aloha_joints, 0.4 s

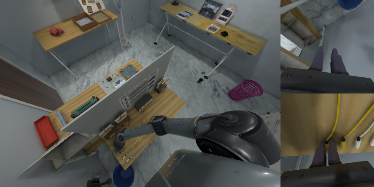R joints 24 -6 -76 49 -37 -35 4, 266 164 16, -7 33 -94, -98 -22 0, 12. L joints -38 44 -18 113 1 -61 89, 222 371 105, 23 25 -94, -73 68 0, 22. Torso joints 688. Base. Camera 207 -40 980, 33 -28 -90, -65 -76 0
[-0.663, 0.763, -0.311, 1.978, 0.022, -1.058, 1.554, 0.24, 0.414, -0.113, -1.327, 0.860, -0.641, -0.610, 0.077, 0.12, 0.688, 0.000, 0.000, 0.000]

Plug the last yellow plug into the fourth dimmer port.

[-0.661, 0.762, -0.315, 1.978, 0.025, -1.059, 1.553, 0.24, 0.413, -0.068, -1.300, 0.982, -0.700, -0.676, 0.129, 0.00, 0.688, 0.000, 0.000, 0.000]
